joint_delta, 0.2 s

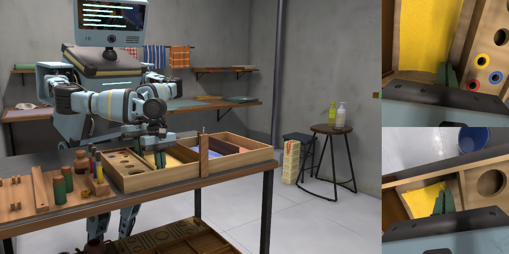R joints 112 25 -89 58 -101 81 55, 680 -232 31, 13 -5 -99, -35 -94 0, 3. L joints 113 -11 -96 72 -106 78 -115, 494 -161 30, 22 -9 -97, -36 -93 0, 3. Torso joints 387. Base. Camera 1325 -876 377, -61 76 -21, 78 62 -1

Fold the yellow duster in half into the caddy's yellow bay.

R499500500500500499500511 L500500500500500500500511 B500500500
